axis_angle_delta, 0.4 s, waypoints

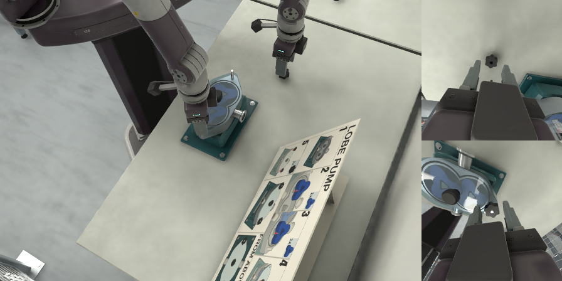R 371 78 134, -1 1 -100, 95 -31 -1, 49. L 253 375 57, 0 0 -100, 64 -77 1, 49. Base. Camera 852 -23 943, -46 11 -88, 38 92 -8

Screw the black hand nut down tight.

right position: 0.0 0.0 -0.1; gripper: 3.9
left position: 0.0 0.1 0.0
base: 0.0 0.0 0.0
